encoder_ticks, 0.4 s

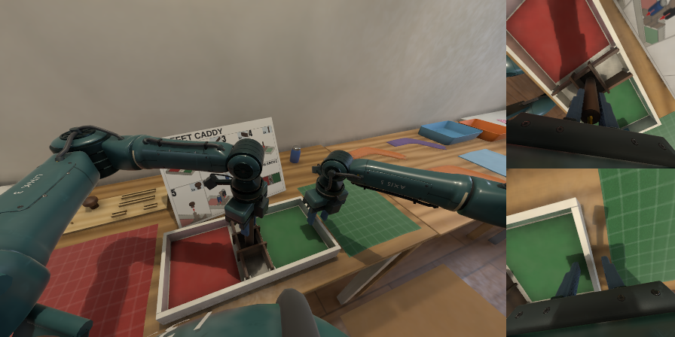R joints 84 31 -96 93 -96 81 -147, 476 -118 51, 0 0 -100, 50 -87 0, 40. L joints 88 32 -89 119 88 -90 159, 362 79 120, 0 0 -100, 95 -31 0, 24. Torso joints 342. Base. Camera 114 17 503, 78 16 -61, 20 -98 0
3007,2403,953,3112,961,2973,375,40,3046,2414,1031,3398,3047,1019,3853,24,342,0,0,2048

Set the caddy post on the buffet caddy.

2994,2400,947,3105,949,2960,373,40,3037,2413,1024,3397,3034,1027,3852,0,342,0,0,2048
